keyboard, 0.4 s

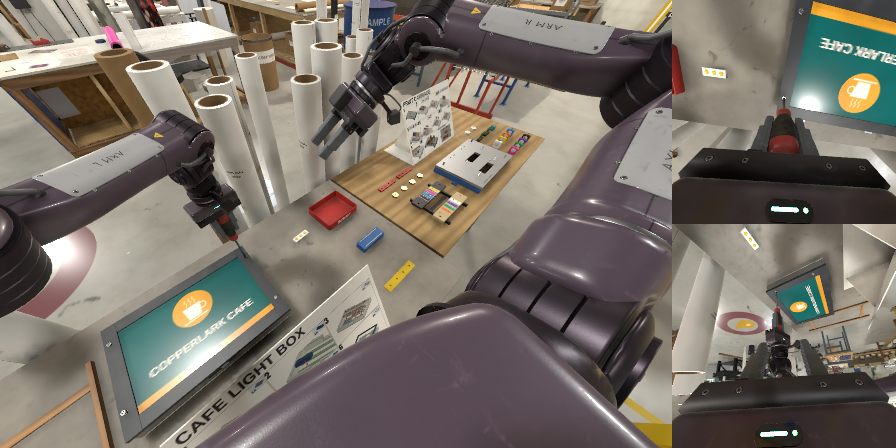R -32 267 438, -67 71 -23, 32 0 -95, 47. L -296 488 381, 1 100 0, -67 1 -75, 29. Base. Head -32 50. Camera 1577, 0 77 63, 100 0 0

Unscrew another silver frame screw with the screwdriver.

L> r2 x29
